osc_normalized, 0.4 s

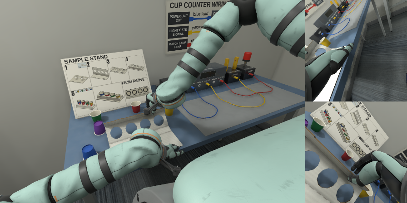R 546 5 89, 28 0 -96, 96 1 28, 13, tips 13 27 104, 18 52 105, 3 52 106. L 330 32 -4, -11 -5 -99, -69 72 4, 25, tips 46 -87 62, 22 -120 81, 4 -129 86. Base. Camera 53 185 444, 80 -31 -51, -38 -93 -4

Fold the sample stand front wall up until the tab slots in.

[0.099, 0.000, -0.073, -0.001, 0.207, -0.001, 0.68, 0.000, 0.000, 0.000, 0.000, 0.000, 0.000, 0.000, 0.000, 0.000, 0.000, 0.000, 0.000, 0.000, 0.000, 0.000, 0.77, 0.000, 0.000, 0.000, 0.000, 0.000, 0.000, 0.000, 0.000, 0.000, 0.000, 0.000, 0.000]
